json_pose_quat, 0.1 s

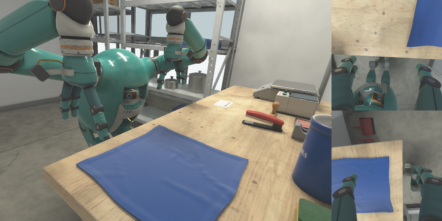R 463 -470 1013, 0 1 -100, -100 5 0, 126, tips 0 -75 146, 12 74 147, -12 74 147. L 432 -82 1050, 0 0 -100, 0 -100 0, 126, tips 0 75 145, 12 -74 147, -12 -74 147. Camera 830 -675 1191, -54 77 -34, 80 59 7
{"right": {"position": [0.463, -0.470, 1.013], "rotation": [0.004, -0.689, 0.725, 0.005], "gripper": 0.126, "thumb": [0.000, -0.075, 0.146], "index": [0.012, 0.074, 0.147], "middle": [-0.012, 0.074, 0.147]}, "left": {"position": [0.432, -0.082, 1.050], "rotation": [0.000, 1.000, 0.000, 0.001], "gripper": 0.126, "thumb": [0.000, 0.075, 0.145], "index": [0.012, -0.074, 0.147], "middle": [-0.012, -0.074, 0.147]}}

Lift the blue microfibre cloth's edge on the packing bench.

{"right": {"position": [0.468, -0.468, 1.012], "rotation": [-0.001, -0.706, 0.708, 0.001]}}
